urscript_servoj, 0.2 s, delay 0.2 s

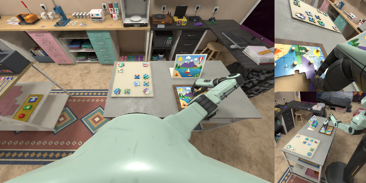R joints 58 60 33 36 -103 -99, 527 -505 47, -3 3 -100, 68 74 1, 0, tips 19 40 148, 22 66 150, 8 53 79, -14 51 69. Torso joints 555. Base. Head 0 57. Camera 100 -18 722, 54 1 -84, 0 -100 -1
servoj([1.0042, 1.0527, 0.5688, 0.6270, -1.7912, -1.7317])
rq_move(254)
set_thumb([0.019, 0.040, 0.148])
set_index([0.022, 0.066, 0.150])
set_middle([0.008, 0.053, 0.079])
set_ring([-0.014, 0.051, 0.069])
set_torso([0.555])
set_base([0.000, 0.000, 0.0000])
set_head([0.0000, 0.9999])

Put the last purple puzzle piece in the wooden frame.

servoj([1.0086, 1.0288, 0.6188, 0.6375, -1.7965, -1.6862])
rq_move(255)
set_thumb([0.019, 0.045, 0.147])
set_index([0.023, 0.061, 0.148])
set_base([0.000, 0.000, 0.0001])
